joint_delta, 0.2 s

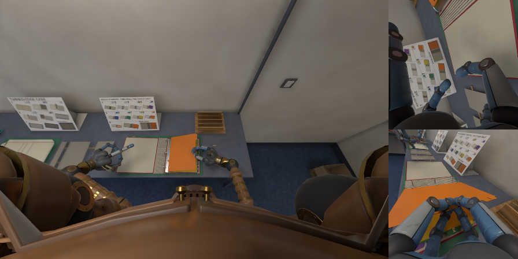R joints -15 -25 8 97 87 -53 26, 437 0 96, 44 86 -27, 64 -51 -57, 1, tips 0 -9 178, 10 0 178, 0 11 178, -10 1 179. L joints 29 -12 32 112 52 -94 -33, 406 508 166, 65 -30 -70, -74 -44 -51, 24, tips 0 22 162, 143 0 160, 0 -22 163, -146 0 158. Torso joints 642. Base. Head 0 60. Camera 98 1 1011, 50 0 -87, 0 -100 0

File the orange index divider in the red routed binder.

R503504501487511495487499t501527480i463499470m500463470r540496466 L500500500500500500500501i503500497m500500499r500500500 B500500500
